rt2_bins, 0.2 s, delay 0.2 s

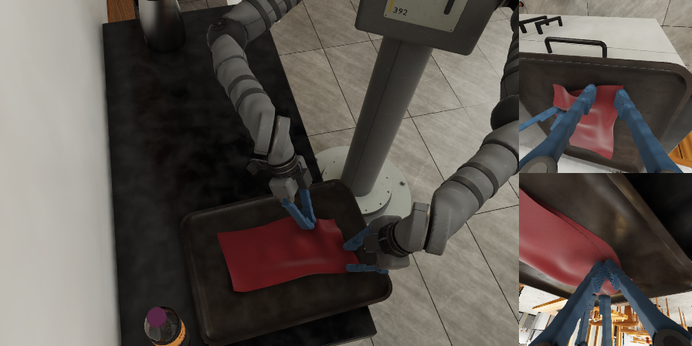R 653 -111 926, 22 45 -86, -98 7 -21, 0. L 701 9 930, -3 -36 -93, 90 39 -19, 30. Camera 1115 -63 1865, -50 -18 -85, -34 94 0

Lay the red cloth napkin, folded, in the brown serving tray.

0 128 128 128 128 129 128 255 128 128 128 128 128 128 192
